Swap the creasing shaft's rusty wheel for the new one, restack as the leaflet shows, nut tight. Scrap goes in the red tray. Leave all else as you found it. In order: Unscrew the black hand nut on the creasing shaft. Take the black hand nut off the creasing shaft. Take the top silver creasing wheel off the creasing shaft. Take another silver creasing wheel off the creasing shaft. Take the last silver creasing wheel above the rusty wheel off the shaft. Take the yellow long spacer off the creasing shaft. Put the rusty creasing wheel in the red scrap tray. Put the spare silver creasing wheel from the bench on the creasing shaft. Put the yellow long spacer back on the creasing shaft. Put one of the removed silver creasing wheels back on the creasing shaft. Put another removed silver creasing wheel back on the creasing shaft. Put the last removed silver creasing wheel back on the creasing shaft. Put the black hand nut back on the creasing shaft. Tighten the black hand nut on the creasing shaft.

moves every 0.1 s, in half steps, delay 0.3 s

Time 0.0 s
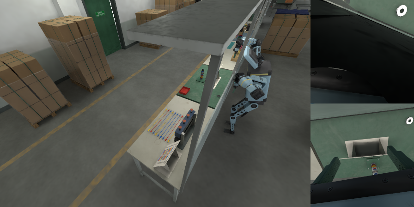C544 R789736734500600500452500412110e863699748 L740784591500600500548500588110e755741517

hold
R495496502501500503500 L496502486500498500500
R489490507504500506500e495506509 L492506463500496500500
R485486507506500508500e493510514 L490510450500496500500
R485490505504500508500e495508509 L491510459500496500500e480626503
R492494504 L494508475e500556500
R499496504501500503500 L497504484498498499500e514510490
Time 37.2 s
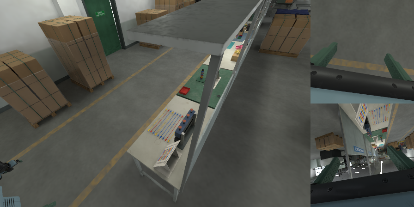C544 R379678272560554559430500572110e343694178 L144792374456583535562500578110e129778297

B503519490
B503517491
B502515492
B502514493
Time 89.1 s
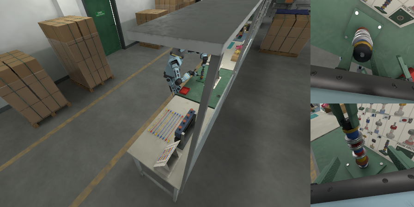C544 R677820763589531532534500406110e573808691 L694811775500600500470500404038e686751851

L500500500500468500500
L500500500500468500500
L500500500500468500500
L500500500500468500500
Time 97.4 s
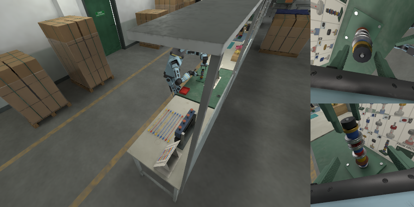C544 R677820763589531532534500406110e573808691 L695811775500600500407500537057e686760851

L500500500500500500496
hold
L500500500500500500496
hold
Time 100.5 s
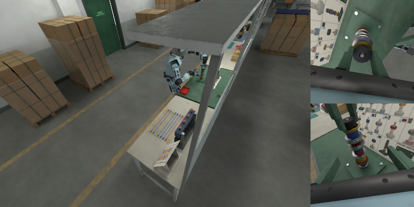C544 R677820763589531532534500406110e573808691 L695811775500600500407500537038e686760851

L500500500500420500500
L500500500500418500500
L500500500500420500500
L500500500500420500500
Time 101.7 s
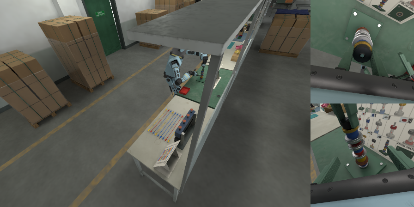C544 R677820763589531532534500406110e573808691 L695811775500600500471500404038e687763851

L500500500500420500500
L500500500500420500500
L500500500500420500500
L500500500500420500500
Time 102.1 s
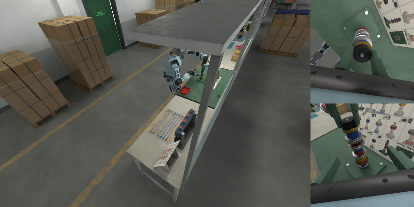C544 R677820763589531532534500406110e573808691 L694810775500600500530500405038e687764851

L500500500500418500500
L500500500500418500500
L500500500500438500500
L500500500500470500500
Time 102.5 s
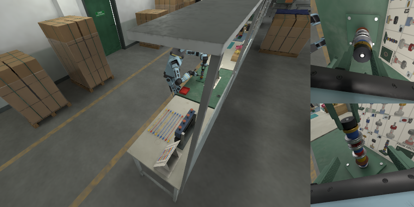C544 R677820763589531532534500406110e573808691 L694810775500600500579500438038e687765851

hold
hold
hold
hold
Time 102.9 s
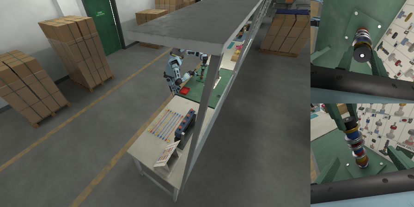C544 R677820763589531532534500406110e573808691 L695810775500600500593500463038e686766851

L500498500
hold
hold
L500496500
hold
L500500500
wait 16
L500500500500500500520
hold
hold
hold
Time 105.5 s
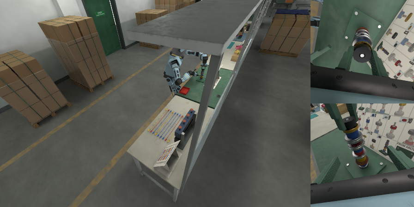C544 R677820763589531532534500406110e573808691 L695810775500600500593500463038e686766851

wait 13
L500500500500512500500
L500500500500536500500
L500500500500554500500
L500500500500562500500
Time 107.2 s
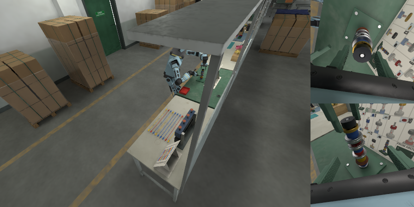C544 R677820763589531532534500406110e573808691 L695810775500600500592500462058e686766851

L500500500500562500500
L500500500500562500500
L500500500500562500500
L500500500500562500500
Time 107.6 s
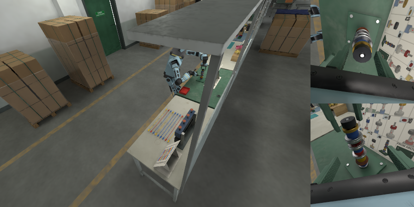C544 R677820763589531532534500406110e573808691 L695810775500600500570500429058e686766851

L500500500500562500500
L500500500500562500500
L500500500500562500500
L500500500502562501500
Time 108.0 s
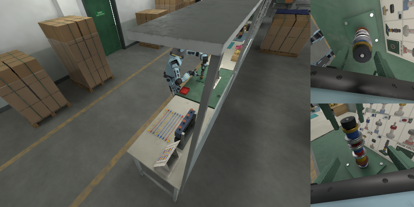C544 R677820763589531532534500406110e573808691 L695810775500600500531500405058e686766851

L500500500502562501500
L498500499500562500500
L500500500500562500500
L500500500500562500500
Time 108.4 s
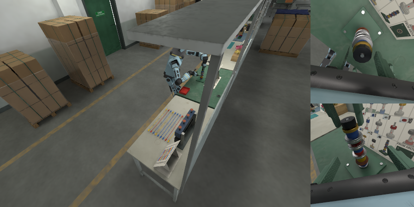C544 R677820763589531532534500406110e573808691 L694811775499600501485501401058e686766850

L500500500500562500500
L500500500500562500500
L502500501500562500500
L502500501500562500500
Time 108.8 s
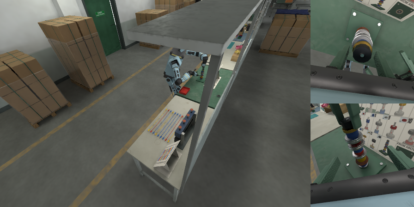C544 R677820763589531532534500406110e573808691 L694811775500600501442501418058e686766850

L500500500500562500500
L500500500500562500500
L500500500500562500500
L500500500500562500500
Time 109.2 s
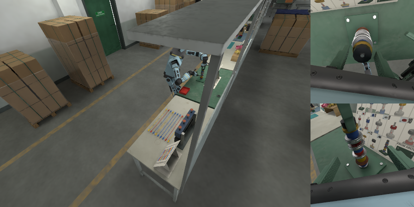C544 R677820763589531532534500406110e573808691 L695811775500600501412500453058e686766851

L500500500500562500500
L502500501500562500500
L502500501500564500500
L500500500500552500500
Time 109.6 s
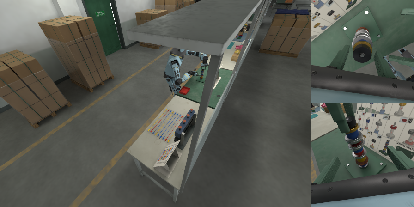C544 R677820763589531532534500406110e573808691 L695811775500600501400500497058e686766851

L498500499500526500500
hold
hold
hold
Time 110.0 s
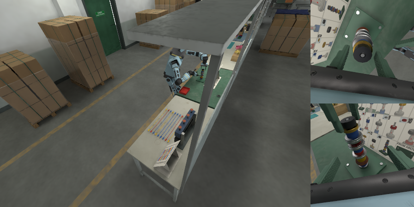C544 R677820763589531532534500406110e573808691 L695811775500600500407500537058e686767851

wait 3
L501498498500500500496
hold
L500500500500500500496
hold
